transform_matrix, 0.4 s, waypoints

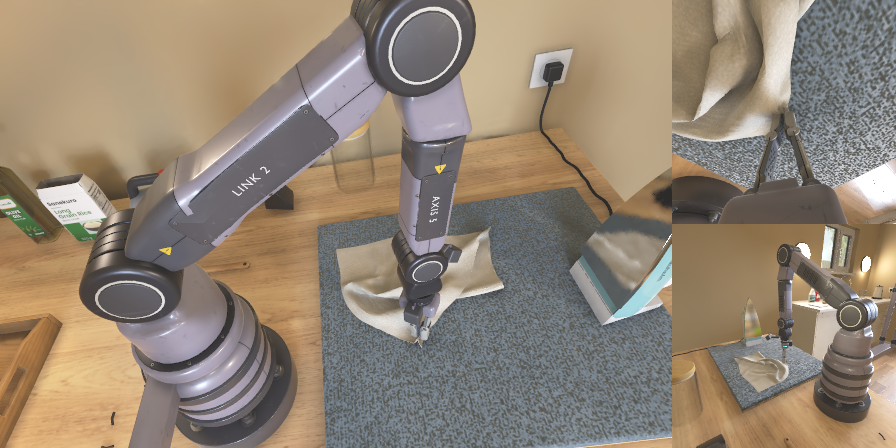R 317 40 42, 1 0 -100, 86 -51 0, 2. Camera 249 -287 651, -6 70 -71, 99 -6 -15
matrix: 0.514 0.858 0.008 0.317 0.858 -0.514 0.003 0.040 0.007 0.005 -1.000 0.042; gripper: 0.002

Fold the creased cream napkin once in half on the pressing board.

matrix: 0.514 0.858 0.009 0.314 0.858 -0.514 0.003 0.042 0.008 0.006 -1.000 0.040; gripper: 0.000
